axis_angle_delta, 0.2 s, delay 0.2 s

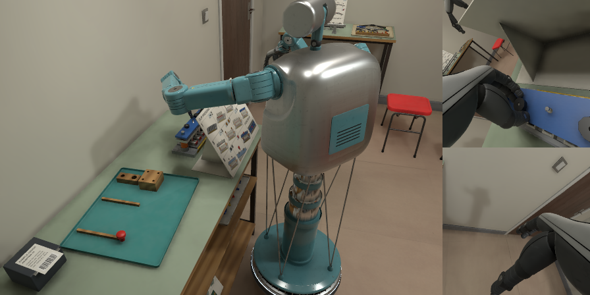R 515 -181 242, 0 0 -100, 100 0 0, 96, tips 15 -12 123, 21 106 124, 4 106 125. L 508 279 119, 0 2 -100, 0 100 2, 28, tips 15 -25 125, 24 -69 125, 6 -68 125. Base. Camera -795 865 898, 72 -40 -57, -50 -86 -3

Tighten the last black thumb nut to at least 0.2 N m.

right position: 0.0 0.0 0.0; rotation: -0.73 -0.68 -0.10 0.1
left position: 0.0 0.1 0.1; rotation: -0.01 -0.02 1.00 43.9; gripper: 2.9; thumb: 0.0 0.0 0.0; index: 0.0 0.0 0.0; middle: 0.0 0.0 0.0
